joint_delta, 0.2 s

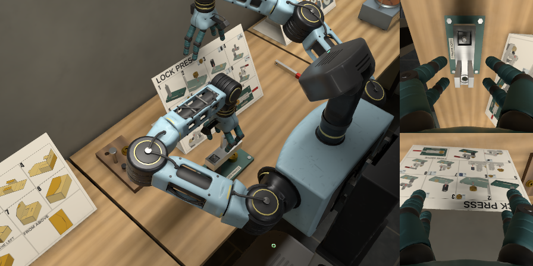R joints 114 14 -91 51 105 -109 -51, 562 -120 336, 0 0 -100, 0 100 0, 112, tips 19 -66 131, 19 66 131, -19 66 131, -19 -66 131. L joints 103 28 -92 119 102 -87 -89, 346 32 175, 1 -2 -100, 100 0 1, 54, tips 19 35 131, 19 -35 131, -19 -35 131, -19 35 131. Torso joints 655. Base. Camera -129 648 1156, 43 -46 -78, -73 -68 0

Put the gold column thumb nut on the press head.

R500497500495500499498500i500500500r500500500 L522525525432535453454499i500499500m500500499r500500500 B500500500
